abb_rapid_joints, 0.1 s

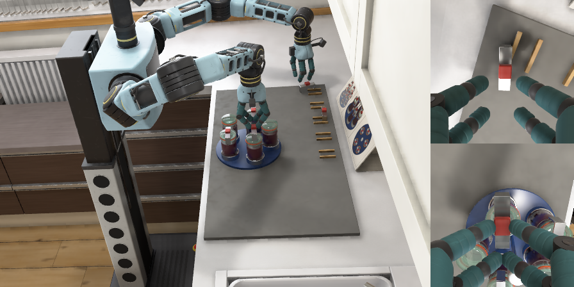R joints -48 146 57 112 119 -74 -119, 420 -122 168, 0 -2 -100, -100 -4 0, 11, tips 19 -14 131, 19 14 131, -19 7 129, -19 -7 129. L joints 99 36 -110 59 -76 81 -50, 601 291 82, 0 0 -100, 33 -95 0, 26, tips 18 21 132, 19 -21 131, -19 -21 131, -19 21 131. Torso joints 729. Base. Camera 456 -1433 1064, -10 80 -59, 99 5 -9
T_ROB_R: MoveAbsJ [-48.3,145.8,56.7,111.7,119.2,-73.5,-119.3], vmax, fine, tool0;
T_ROB_R: g_MoveTo 11.5;
T_ROB_R: Set_thumb [18.5,-13.6,130.6];
T_ROB_R: Set_index [18.6,14.1,130.7];
T_ROB_R: Set_middle [-18.6,6.7,128.5];
T_ROB_R: Set_ring [-18.6,-6.9,128.7];
T_ROB_L: MoveAbsJ [99.0,35.7,-110.4,59.2,-75.7,80.8,-49.8], vmax, fine, tool0;
T_ROB_L: g_MoveTo 26.2;
T_ROB_L: Set_thumb [18.4,21.2,131.6];
T_ROB_L: Set_index [18.6,-21.2,131.3];
T_ROB_L: Set_middle [-18.6,-20.8,130.9];
T_ROB_L: Set_ring [-18.6,20.6,131.0];
Set_torso [729.2];
Set_base [0.0,0.0,0.0];

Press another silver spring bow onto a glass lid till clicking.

T_ROB_R: MoveAbsJ [-52.2,146.9,60.1,111.4,117.2,-73.9,-114.3], vmax, fine, tool0;
T_ROB_R: g_MoveTo 0.0;
T_ROB_R: Set_thumb [18.5,-8.3,129.1];
T_ROB_R: Set_index [18.6,4.7,127.3];
T_ROB_R: Set_middle [-18.6,4.4,127.8];
T_ROB_R: Set_ring [-18.6,-4.5,127.8];
T_ROB_L: g_MoveTo 26.6;
T_ROB_L: Set_thumb [18.4,21.9,131.8];
T_ROB_L: Set_index [18.6,-22.0,131.5];
T_ROB_L: Set_middle [-18.6,-20.4,130.9];
T_ROB_L: Set_ring [-18.6,20.7,130.9];
Set_base [0.0,0.2,0.0];
